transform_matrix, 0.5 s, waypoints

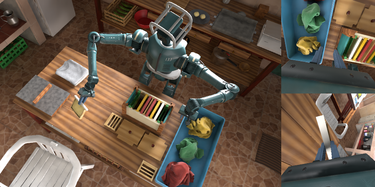R 610 -373 179, 69 -15 -71, 63 -35 69, 17. L 402 335 302, 0 0 -100, -1 -100 0, 36. Base. Camera 1020 252 1548, -45 -18 -88, -47 88 6
right matrix: 0.354 0.632 0.689 0.610 0.923 -0.353 -0.150 -0.373 0.148 0.690 -0.709 0.179; gripper: 0.017
left matrix: 1.000 -0.012 -0.005 0.402 -0.012 -1.000 0.002 0.335 -0.005 -0.002 -1.000 0.302; gripper: 0.036
base: 0.000 0.000 0.000

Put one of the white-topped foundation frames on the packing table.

right matrix: 0.044 0.563 0.826 0.682 0.999 -0.045 -0.023 -0.452 0.024 0.826 -0.564 0.115; gripper: 0.000
left matrix: 1.000 -0.012 -0.005 0.402 -0.012 -1.000 0.003 0.335 -0.005 -0.002 -1.000 0.303
